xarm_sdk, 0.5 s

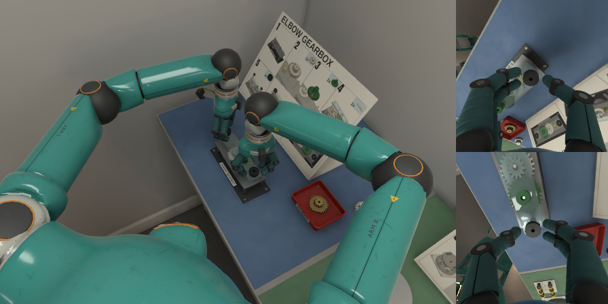R 463 -29 108, -1 2 -100, 60 -80 -2, 35, tips 0 -27 146, 12 25 146, -12 26 146. L 567 89 107, 0 1 -100, 100 -1 0, 35, tips 0 26 145, 12 -25 146, -12 -26 147. Base. Camera -32 -160 895, 54 22 -81, 37 -93 -1
right.set_servo_cartesian([463.1, -29.1, 107.8, -178.9, -0.4, 36.6])
right.set_gripper_position(236)
right.move_thumb(0.0, -26.5, 145.6)
right.move_index(11.5, 25.5, 146.4)
right.move_middle(-11.5, 25.7, 146.3)
left.set_servo_cartesian([567.2, 88.8, 107.2, -179.8, -0.5, 89.4])
left.set_gripper_position(235)
left.move_thumb(0.0, 26.1, 144.9)
left.move_index(11.5, -25.4, 146.4)
left.move_middle(-11.5, -26.2, 146.9)
base.move(0.0, 0.0, 0.0)

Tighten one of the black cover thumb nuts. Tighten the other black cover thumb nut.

right.set_servo_cartesian([462.8, -30.3, 108.0, -180.1, -1.2, 99.0])
right.set_gripper_position(239)
right.move_thumb(0.0, -26.4, 145.2)
right.move_index(11.5, 26.3, 146.4)
right.move_middle(-11.5, 25.8, 146.2)
left.set_servo_cartesian([566.3, 90.8, 107.5, -180.4, -0.3, 151.8])
left.set_gripper_position(234)
left.move_thumb(0.0, 26.2, 144.9)
left.move_index(11.5, -26.0, 146.3)
left.move_middle(-11.5, -26.3, 146.8)
